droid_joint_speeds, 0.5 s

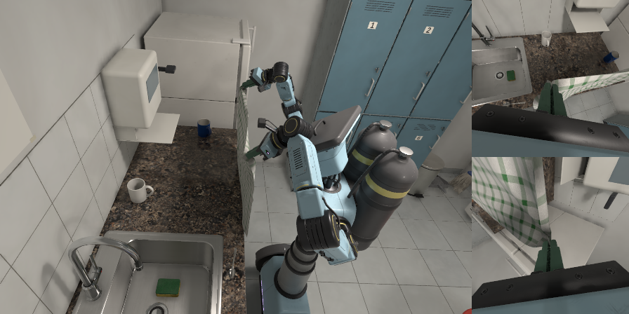R joints 141 73 -78 103 68 -114 -81, 354 -514 445, 69 -45 -57, 70 20 69, 3. L joints 145 25 -81 96 -69 88 -124, 351 22 443, 60 -28 -75, -41 -91 1, 3. Torso joints 230. Camera 453 773 1064, -5 -76 -65, -100 0 8

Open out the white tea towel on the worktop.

[-0.37, 0.31, -0.15, 0.40, -0.14, 0.48, 0.26, 0.95, -0.25, 0.16, -0.23, 0.52, -0.46, -0.42, 0.30, 1.00, 0.000]
